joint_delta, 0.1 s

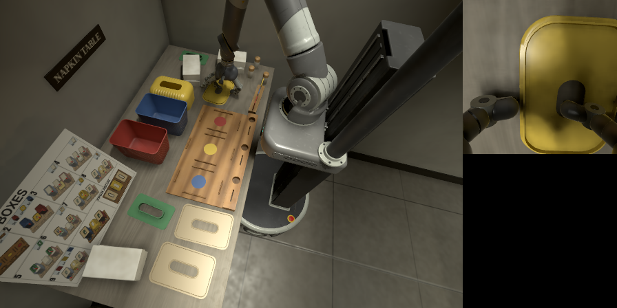R joints 30 40 -10 124 16 20 -56, 397 -265 13, 0 0 -100, 100 -10 0, 48, tips 0 -37 158, 30 125 157, 0 34 160, -30 125 157. Torso joints 777. Base. Camera 204 553 836, 7 -48 -88, -96 -26 7

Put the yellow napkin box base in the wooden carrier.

R502504502499502496500501t500500500i500500499m500500501r500500500 B500500500
